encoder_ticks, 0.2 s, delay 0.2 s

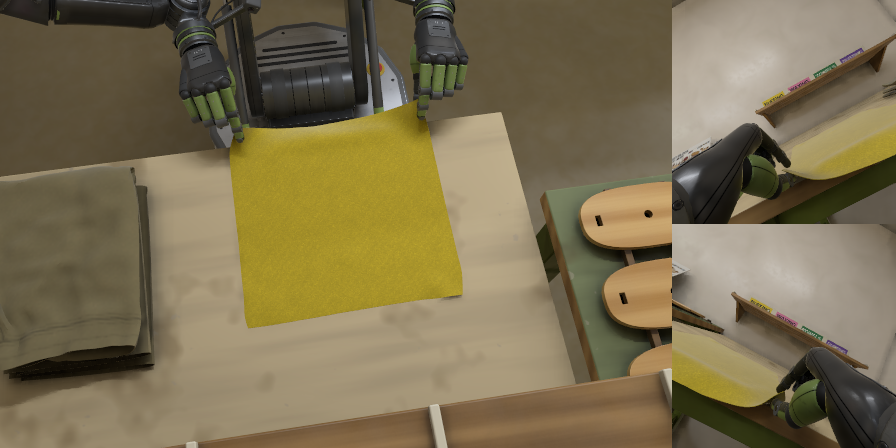R joints 55 51 -120 127 -58 -86 122, 397 -138 29, 75 22 -63, 64 0 77, 3, tips 15 30 124, 16 53 126, 6 44 74, -10 40 66, -21 39 59. L joints 54 52 -120 128 -58 -86 122, 396 145 27, 75 -21 -63, -65 0 -76, 0, tips 15 -35 125, 16 -57 126, 6 -43 74, -10 -40 66, -21 -39 59. Torso joints 380. Base. Camera 923 -66 931, -37 6 -93, 14 99 0
2668,2626,678,3497,1391,1064,3439,3,15,30,124,16,53,126,6,44,74,-10,40,66,-21,39,59,2660,2640,684,3500,1388,1070,3442,0,15,-35,125,16,-57,126,6,-43,74,-10,-40,66,-21,-39,59,380,0,0,2048

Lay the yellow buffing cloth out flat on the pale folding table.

2665,2625,677,3497,1389,1062,3439,0,15,38,124,17,48,124,6,43,74,-10,41,66,-21,39,60,2658,2641,683,3499,1385,1070,3443,0,15,-44,124,17,-48,124,6,-43,74,-10,-40,66,-21,-39,59,380,0,0,2048
